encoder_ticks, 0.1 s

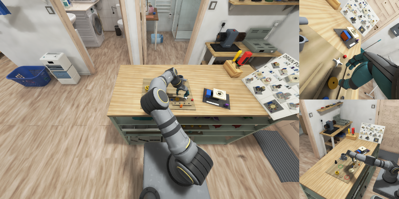R joints -44 59 -62 86 14 64 92, 515 -78 75, 0 0 -100, -21 -98 0, 39, tips 12 13 104, 20 65 105, 5 65 105. Torso joints 594. Base. Head 0 53. Camera 14 159 678, 60 0 -80, 0 -100 0
1551,2720,1342,3023,2210,2778,3089,39,12,13,104,20,65,105,5,65,105,594,0,0,2048,2047,2650

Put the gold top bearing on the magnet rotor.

1532,2737,1355,3023,2219,2777,3118,39,13,14,104,20,65,105,5,65,105,594,0,0,2048,2049,2650
